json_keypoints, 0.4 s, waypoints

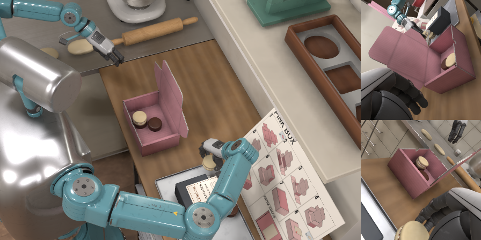R 495 -221 1001, 1 0 -100, -5 100 0, 45, tips 15 16 124, 21 77 125, 4 76 125. L 409 291 1061, 30 -6 -95, -35 92 -17, 36, tips 15 -21 124, 21 -72 125, 4 -72 125. Base. Camera -64 -740 2353, 35 44 -83, 83 -55 6
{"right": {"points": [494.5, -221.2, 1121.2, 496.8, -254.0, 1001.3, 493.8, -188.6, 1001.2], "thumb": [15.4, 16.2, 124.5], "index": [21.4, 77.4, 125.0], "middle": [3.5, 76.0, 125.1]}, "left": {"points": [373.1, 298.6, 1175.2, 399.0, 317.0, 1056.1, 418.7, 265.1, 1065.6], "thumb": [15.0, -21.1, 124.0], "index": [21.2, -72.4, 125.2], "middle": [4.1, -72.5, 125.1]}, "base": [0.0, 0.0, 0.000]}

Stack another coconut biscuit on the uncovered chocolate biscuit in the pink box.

{"right": {"points": [427.1, -184.5, 1162.1, 426.9, -209.4, 1042.0, 429.1, -159.1, 1042.1], "thumb": [15.4, 28.8, 122.4], "index": [21.2, 71.7, 124.4], "middle": [3.8, 69.3, 123.5]}, "left": {"points": [372.7, 298.4, 1175.3, 398.7, 316.9, 1056.2, 418.4, 264.9, 1065.8], "thumb": [14.9, -21.1, 124.0], "index": [21.6, -73.1, 125.6], "middle": [4.1, -72.6, 125.0]}, "base": [-0.1, -0.1, 0.000]}
